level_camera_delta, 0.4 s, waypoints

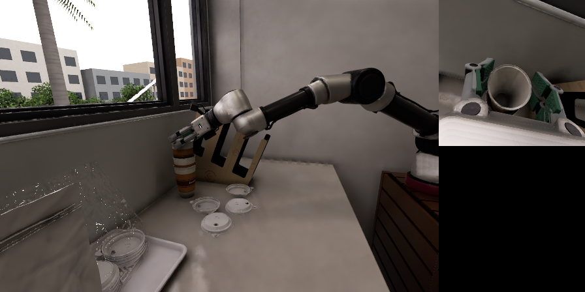R -146 152 740, -80 50 32, 37 0 93, 76. Camera 375, -1 24 97, 100 4 0

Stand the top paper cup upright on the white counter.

R503430499500500500499
